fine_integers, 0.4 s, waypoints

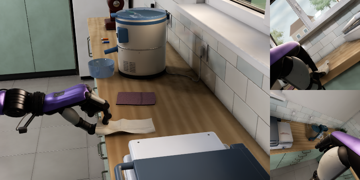R 657 93 1326, 0 0 -100, 100 0 0, 168, tips 26 -19 216, 37 182 218, 7 183 219, -22 184 213, -49 181 180. L 318 796 902, 51 49 -71, -51 -49 -71, 0, tips 29 -67 196, 32 -91 199, 11 -79 109, -18 -75 98, -39 -74 89. Camera 1119 -78 1556, -55 73 -40, 81 59 -3
65719,9259,132603,22212,22208,1,16800,2617,-1851,21619,3687,18235,21831,695,18311,21929,-2192,18381,21281,-4909,18074,18003,31842,79635,90151,-21995,9387,-3838,0,2915,-6715,19575,3190,-9137,19856,1144,-7874,10947,-1799,-7462,9815,-3853,-7353,8939

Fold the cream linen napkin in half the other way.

65728,9271,132628,22210,22206,9,16800,2613,-1849,21619,3689,18233,21832,691,18310,21930,-2195,18379,21282,-4910,18071,18004,32348,79976,90540,-23942,9100,-3164,0,3134,-8679,18713,3614,-7188,18702,1122,-7903,10996,-1849,-7532,9767,-3760,-7346,8947
